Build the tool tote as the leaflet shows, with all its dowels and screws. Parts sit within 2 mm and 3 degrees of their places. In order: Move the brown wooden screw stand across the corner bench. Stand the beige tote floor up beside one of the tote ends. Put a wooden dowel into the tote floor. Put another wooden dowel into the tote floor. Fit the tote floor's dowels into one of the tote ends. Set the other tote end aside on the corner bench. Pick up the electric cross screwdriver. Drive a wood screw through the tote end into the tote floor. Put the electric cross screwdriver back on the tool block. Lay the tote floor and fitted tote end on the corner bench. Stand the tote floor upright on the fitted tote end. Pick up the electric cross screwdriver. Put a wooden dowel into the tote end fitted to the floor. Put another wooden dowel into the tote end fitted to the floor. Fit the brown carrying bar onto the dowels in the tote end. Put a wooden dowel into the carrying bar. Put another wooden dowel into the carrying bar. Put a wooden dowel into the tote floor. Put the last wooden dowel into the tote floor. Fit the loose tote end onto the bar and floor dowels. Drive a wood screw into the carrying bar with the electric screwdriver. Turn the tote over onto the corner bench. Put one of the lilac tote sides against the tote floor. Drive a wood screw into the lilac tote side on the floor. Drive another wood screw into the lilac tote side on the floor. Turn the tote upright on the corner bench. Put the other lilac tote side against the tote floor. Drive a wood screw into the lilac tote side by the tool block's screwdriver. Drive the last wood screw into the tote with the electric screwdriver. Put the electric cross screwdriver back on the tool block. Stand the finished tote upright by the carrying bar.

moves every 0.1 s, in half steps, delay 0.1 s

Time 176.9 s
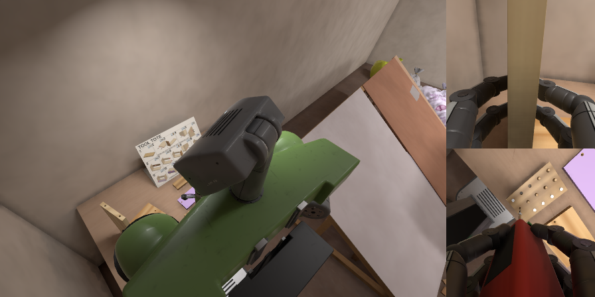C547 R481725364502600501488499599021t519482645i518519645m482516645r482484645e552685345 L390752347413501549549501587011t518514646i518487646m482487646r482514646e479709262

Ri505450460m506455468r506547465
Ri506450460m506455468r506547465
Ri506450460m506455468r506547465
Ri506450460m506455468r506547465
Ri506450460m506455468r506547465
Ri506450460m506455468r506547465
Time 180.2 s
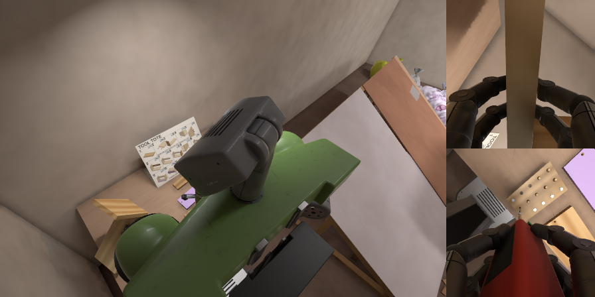C547 R482725364502600501488499599021t519482645i518519645m482516645r482484645e552685345 L390747346413501550470420449011t518513645i518487646m482486646r482513646e482708259

Ri506450459m507455467r506547464 L504440500554500472500
Ri506450459m507455467r506547464 L502448500553500474500
Ri506450459m507455467r506547464 L502458500551500474500
Ri506450459m507455467r506547464 L502472500547500475500
Ri506450459m507455467r506547464 L502488500543500477500
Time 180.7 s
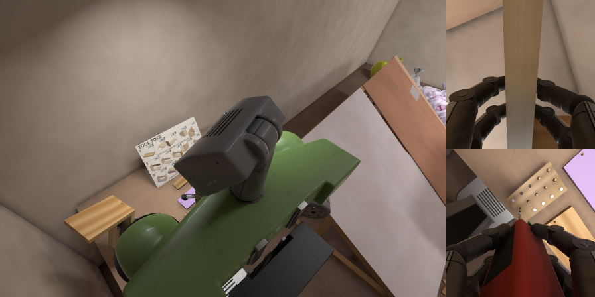C547 R482725364502600501488499599021t519482645i518519645m482516645r482484645e552685345 L390733346413500550454462420011t518513645i518487646m482487646r482513646e485706255

Ri506450459m507455468r506547465 L502504498535500480500
Ri506450459m507455468r506547465 L502512498528500485500
Ri506450459m507455468r506547464 L502512498521500490500
Ri506450459m507455468r506547464 L502508500513500495500
Ri506450459m507455468r506547464 L502502500504500498500
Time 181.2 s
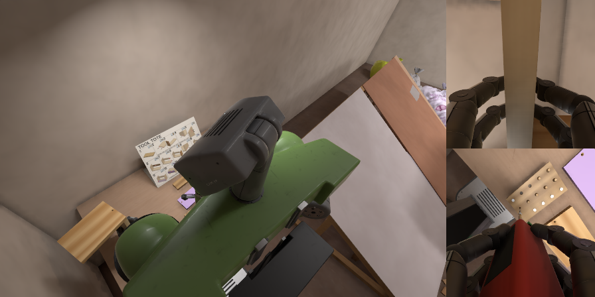C547 R482725364502600501488499599021t519482645i518519645m482516645r482484645e552685345 L390734346413500550450495414011t518513645i518487646m482487646r482514646e484706255

Ri506450459m507455468r506547464
Ri506450459m507455468r506547464 L502496498500500502500
Ri506450459m507455468r506547464 L502496498
Ri506450459m507455468r506547464
Ri506450459m507455468r506547464
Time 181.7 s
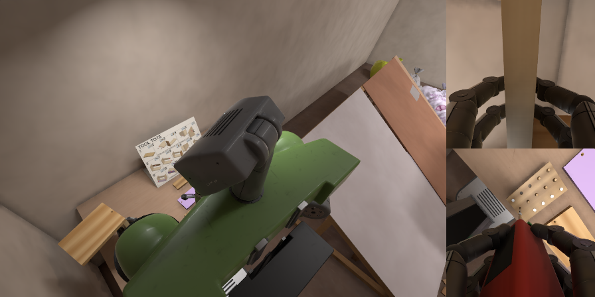C547 R482725364502600501488499599021t519482645i518519645m482516645r482484645e552685345 L390735346413500550450500413011t518513645i518487646m482487646r482514646e484706256

Ri506450459m507455468r506547464
Ri506450459m507455468r506547464
Ri506450459m507455468r506547464 L504496498
Ri506450459m507455468r506547464
Ri506450459m507455468r506547464
Ri506450459m507455468r506547464 L502494498
Ri506450459m507455468r506547464
Ri506450459m507455468r506547464 L502496498
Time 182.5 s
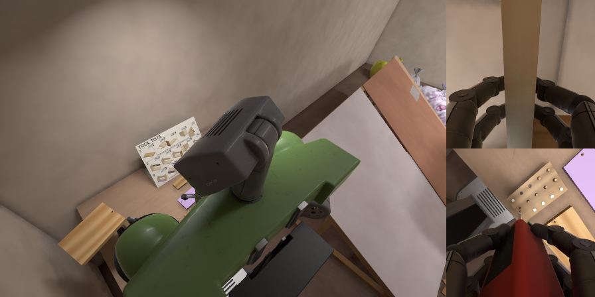C547 R482725364502600501488499599021t519482645i518519645m482516645r482484645e552685345 L391735346413500550450500413011t518513645i518487646m482487646r482514646e484706255

Ri506450459m507455468r506547464 L502502500
Ri506450459m507455468r506547464 L502508500500500504500
Ri506450459m507455468r506547464 L502512502
Ri506450459m507455468r507547464 L502514502
Ri506450459m507455468r507547464 L500510500
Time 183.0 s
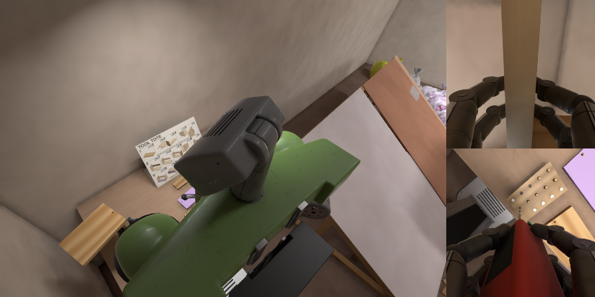C547 R482725364502600501488499599021t519482645i518519645m482516645r482484645e552685345 L390737346413499550450499413011t518513645i518487646m482487646r482514646e484707256

Ri506450459m507455468r507547464 L500506498
Ri506450459m507455468r507547464 L502500498
Ri506450459m507455468r507547464
Ri506450459m507455468r507547464
Ri506450459m507455468r507547464
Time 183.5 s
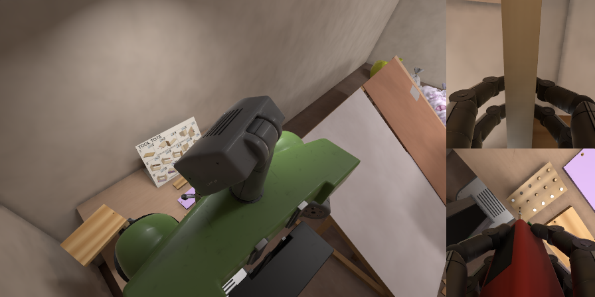C547 R482725364502600501488499599021t519482645i518519645m482516645r482484645e552685345 L390739346413499550450499413011t518513645i518487646m482487646r482514646e483707257

R498494500500498500500i506450459m507455468r507547464
R490488501i506450459m507455468r507547465
R478478501502496500500i506450459m507455468r507547465
R456464501504492502500t497533481i506450459m507455468r507547464e454494513
R434456500505488505500i506450459m507455468r507547464e436490517
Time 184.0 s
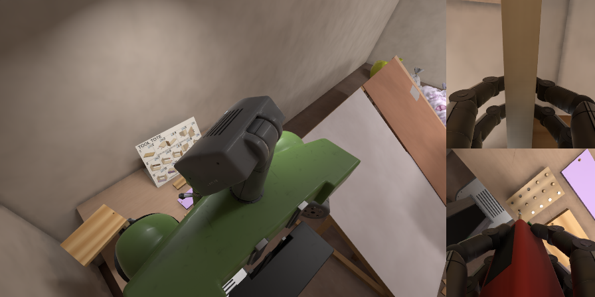C547 R478722364502600502486499599021t519482645i518519645m482516645r482484645e549684345 L390739346413499550450499413011t518513645i518487646m482487646r482514646e483707257

R413454504507486505500i506450459m507455468r507547465
R403454505508484503500i506450459m507455468r507547465
R397456502508484503500i506450459m507455468r507547465
R396454498505484505500i506450459m507455468r507547465
R396452496505484505500i506450459m507455468r507547465
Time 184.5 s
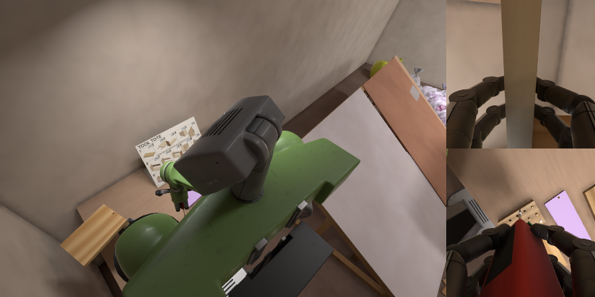C547 R454711365500600508473493596021t519482645i518519645m482516645r482484645e528678349 L390739346413499550450499413011t518513645i518487646m482487646r482514646e483707257

R400448494505486505500i506450459m507455468r507547465
R404446493504488504500i506450458m507455468r507547464
R408442491504488504500i506450458m507455468r507547464
R411438490502488502500i506450458m507455468r507547464
R413434486502488502500i506450458m507455468r507547464e418434498 Le500502500
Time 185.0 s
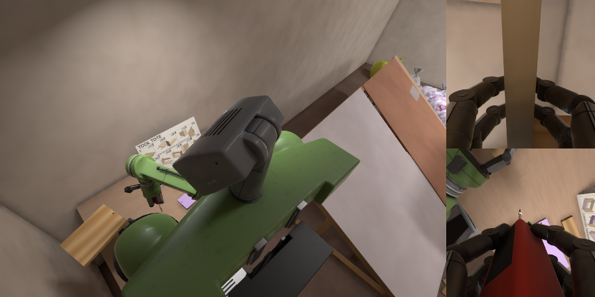C547 R428699364498599511462489592021t519482645i518519645m482516645r482484645e503668351 L390739346413499550450499413011t518513645i518487646m482487646r482514646e483707257

R415428484500488502500i506450458m507455468r507547464
R419424483500488502500i506450458m507455468r507547464
R424420481498488502500i506450458m507455468r507547464
R426418477498488502500i506450458m507455468r507547464
R431412474496488502500i506450458m507455468r507547464
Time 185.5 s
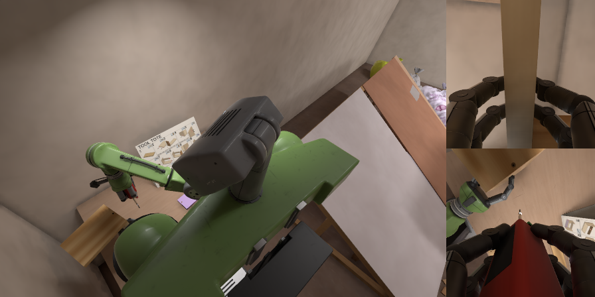C547 R406681359499600510452491587021t519482645i518519645m482516645r482484645e481648350 L390739346413499550450499413011t518513645i518487646m482487646r482514646e483707257

R435412470496488500500i506450458m507455468r507547464
R445416467494488499500i506450458m507455468r507547464e438414493 Le500502502
R454428466492488499500i506450458m507455468r507547464
R468456466492488499500i506450458m507455468r507547464
R481482470492490499500i506450458m507455468r507547464
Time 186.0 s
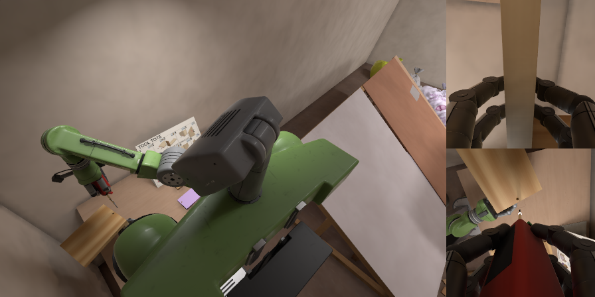C547 R390662351501600505443497582021t519482645i518519645m482516645r482484645e465625348 L390739346413499550450499413011t518513645i518486646m482487646r482514646e483707257

R493506477i506450458m507455468r507547464
R499512488496496502500i506450458m507455468r507547464
R503510494i506450458m507455468r507547464
Ri506450458m507455468r507547464
Ri506450458m507455468r507547464
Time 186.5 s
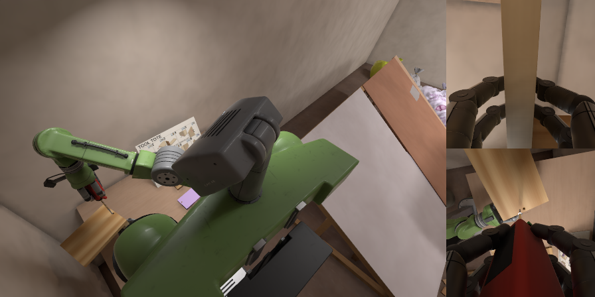C547 R388663347502600501440500580021t519482645i518519645m482516645r482484645e461622347 L390739346413499550450499413011t518513645i518487646m482487646r482514646e483707257

Ri506450458m507455468r507547464
Ri506450458m507455468r507547464
Ri506450458m507455468r507547464
R510494499i506450458m507455468r507547464
Ri506450458m507455468r507547464
Ri506450458m507455468r507547464
Ri506450458m507455468r507547464
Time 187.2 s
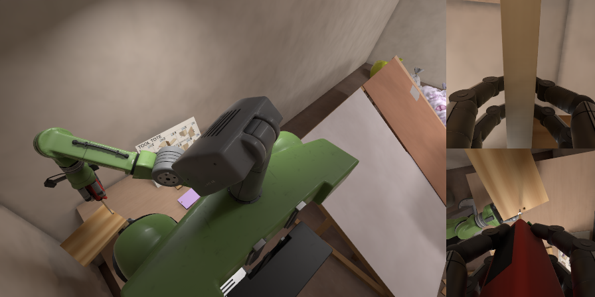C547 R388663347502600501440500580021t519482645i518519645m482516645r482484645e462623347 L390739346413499550450499413011t518513645i518487646m482487646r482514646e483707257

Ri506450458m507455468r507547464
Ri506450458m507455468r507547464
R506496501i506450458m507455468r507547464
R502500504502500500500i506450458m507455468r507547464
R497502508i506450458m507455468r507547464
R497502508i506450458m507455468r507547464
R499502506i506450458m507455468r507547464
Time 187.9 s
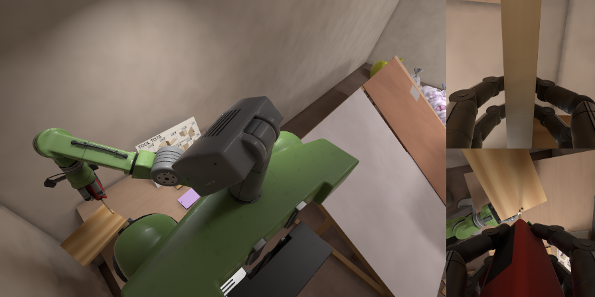C547 R387664348502600502440500580021t519482645i518519645m482516645r482484645e461623347 L390739346413499550450499413011t518513645i518487646m482487646r482514646e483707257

R502500502502500502500i506450458m507455468r507547464
Ri506450458m507455468r507547464
R506496499i506450458m507455468r507547464
Ri506450458m507455468r507547464
R506498501i506450458m507455468r507547464
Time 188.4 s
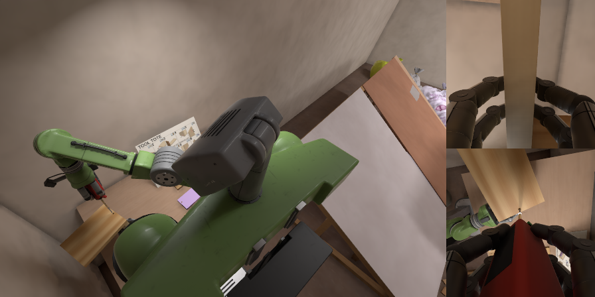C547 R386665349501600503440499580021t519482645i518519645m482516645r482484645e460623347 L390739346413499550450499413011t518513645i518487646m482487646r482514646e483707257

R508502501498502500500i506450458m507455468r507547464
R508506501i506450458m507455468r507547464
R508508501i506450458m507455468r507547464
R508510501i506450458m507455468r507547464
R506510499i506450458m507455468r507547464
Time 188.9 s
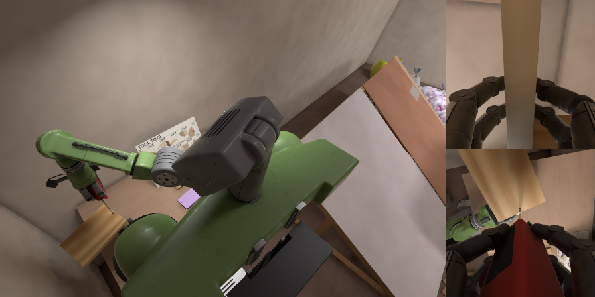C547 R386667349502600502440500580021t519482645i518519645m482516645r482484645e460625347 L390739346413499550450499413011t518513645i518487646m482487646r482514646e483707257

R506506499500500502500i506450458m507455468r507547464
R506502499i506450458m507455468r507547464
Ri506450458m507455468r507547464 Lt500466478i500548461r500453464
Ri506450458m507455468r507547464
Ri506450458m507455468r507547464
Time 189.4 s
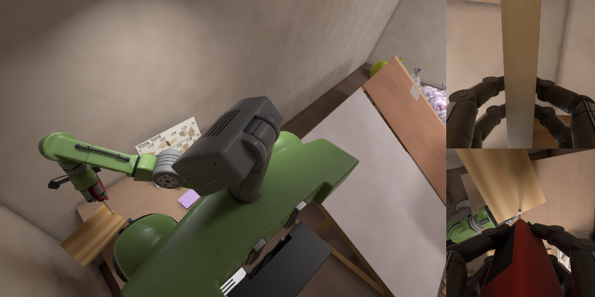C547 R386668349501600502440499580021t519482645i518519645m482516645r482484645e461627347 L390739346413499550450499413011t518513645i518487646m482487646r482514646e483707257

R506498499i506450458m507455468r507547464
R506506499i506450458m507455468r507547464
R506512499i506450458m507455468r507547464
R506514501i506450458m507455468r507547464 L502496500
R508512501i506450458m507455468r507547464
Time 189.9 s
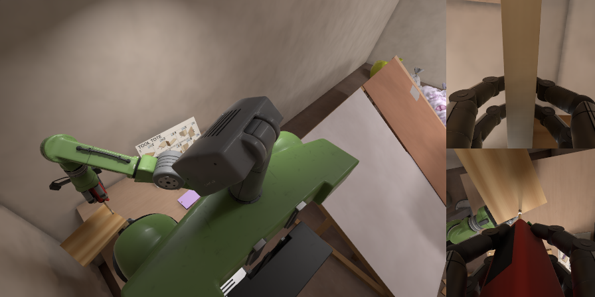C547 R387671349501600502440499580021t519482645i518519645m482516645r482484645e461629347 L390739346413499550450499413011t519513645i518487646m482487646r482514646e483707257

R508512501i506450458m507455468r507547464
R508510499i506450458m507455468r507547464e498520500 L502496500
R508512499i506450458m507455468r507547464e498518500
R506514499i506450458m507455468r507547464
R506514501i506450458m507455468r507547464
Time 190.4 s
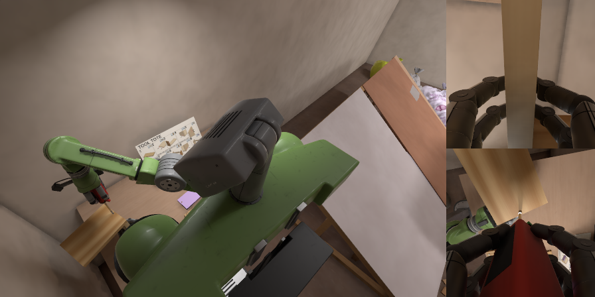C547 R387672349500600502440499580021t519482645i518519645m482516645r482484645e461632348 L390739346413499550450499413011t519513645i518487646m482487646r482514646e483708257

R506514501i506450458m507455468r507547464
Ri506450458m507455468r507547464
Ri506450458m507455468r507547464
Ri506450458m507455468r507547464
R506514499i506450458m507455468r507547464
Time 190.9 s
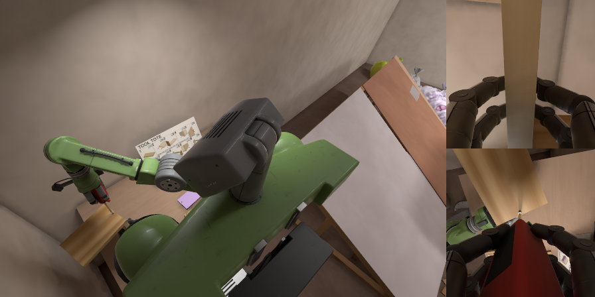C547 R387672349500600502440499580021t519482645i518519645m482516645r482484645e461632348 L390739346413499550450499413011t519513645i518487646m482487646r482514646e483708257

Ri506450458m507455468r507547464
R506514501i506450458m507455468r507547464
Ri506450458m507455468r507547464
R508516501i506450458m507455468r507547464
Ri506450458m507455468r507547464
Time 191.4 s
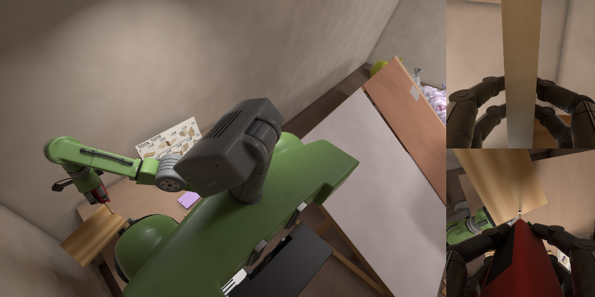C547 R387672349500600501440499580021t519482645i518519645m482516645r482484645e461632348 L390739346413499550450499413011t519513645i518487646m482487646r482514646e483708257

Ri506450458m507455468r507547464
Ri506450458m507455468r507547464
Ri506450458m507455468r507547464
R506516499i506450458m507455468r507547464
Ri506450458m507455468r507547464
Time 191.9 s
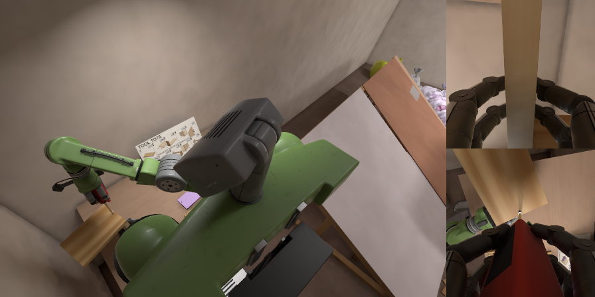C547 R387673349500600502440499580021t519482645i518519645m482516645r482484645e461633348 L390739346413499550450499413011t519513645i518487646m482487646r482514646e483708257

Ri506450458m507455468r507547464
Ri506450458m507455468r507547464
R506516501i506450458m507455468r507547464
Ri506450458m507455468r507547464
Ri506450458m507455468r507547464
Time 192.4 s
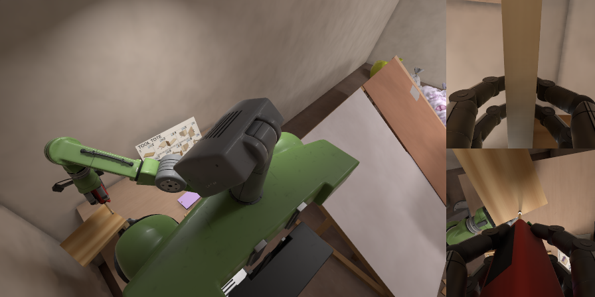C547 R387673349500600502440498580021t519482645i518519645m482516645r482484645e461633348 L390739346413499550450499413011t519513645i518487646m482487646r482514646e483708257

Ri506450458m507455468r507547464
R506516499i506450458m507455468r507547464
Ri506450458m507455468r507547464
R508516499i506450458m507455468r507547464
R508516501i506450458m507455468r507547464
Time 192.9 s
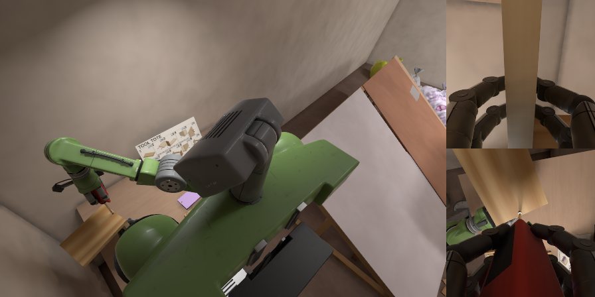C547 R387673349500600502440499580021t519482645i518519645m482516645r482484645e461633348 L390739346413499550450499413011t519513645i518487646m482487646r482514646e483708257

Ri506450458m507455468r507547464
Ri506450458m507455468r507547464
Ri506450458m507455468r507547464
Ri506450458m507455468r507547464
Ri506450458m507455468r507547464
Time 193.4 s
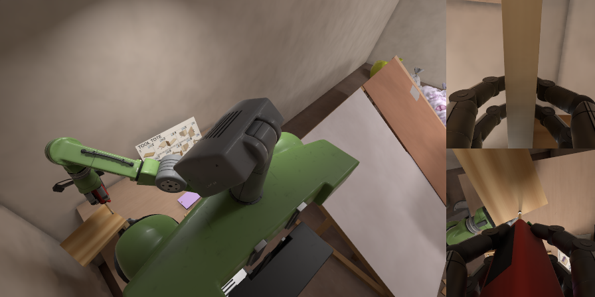C547 R387673349500600502440499580021t519482645i518519645m482516645r482484645e461633348 L390739346413499550450499413011t519513645i518487646m482487646r482514646e483708257

Ri506450458m507455468r507547464
R506516499i506450458m507455468r507547464
Ri506450458m507455468r507547464
Ri506450458m507455468r507547464
Ri506450458m507455468r507547464
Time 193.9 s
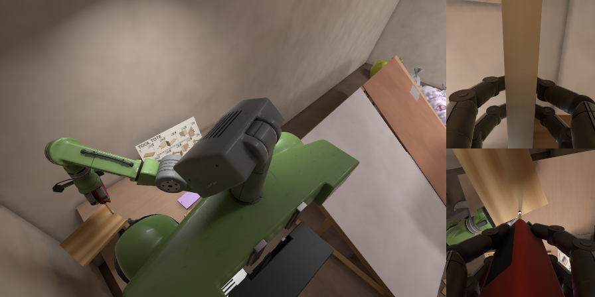C547 R387673349500600502440498580021t519482645i518519645m482516645r482484645e461633348 L390739346413499550450499413011t519513645i518487646m482487646r482514646e483708257

R506516501i506450458m507455468r507547464
R506518501i506450458m507455468r507547464
Ri506450458m507455468r507547464
Ri506450458m507455468r507547464
R506518499i506450458m507455468r507547464
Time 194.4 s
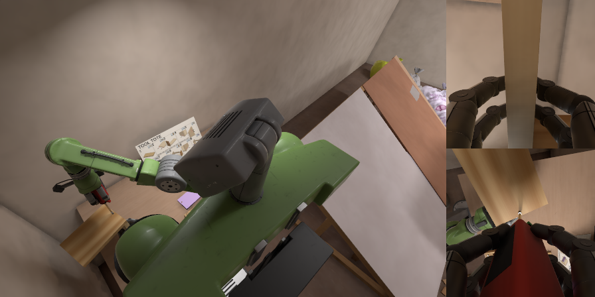C547 R387674349500600502440499580021t519482645i518519645m482516645r482484645e461633348 L390739346413499550450499413011t519513645i518487646m482487646r482514646e483708257

Ri506450458m507455468r507547464
R506520499i506450458m507455468r507547464
Ri506450458m507455468r507547464
Ri506450458m507455468r507547464
R506520501i506450458m507455468r507547464
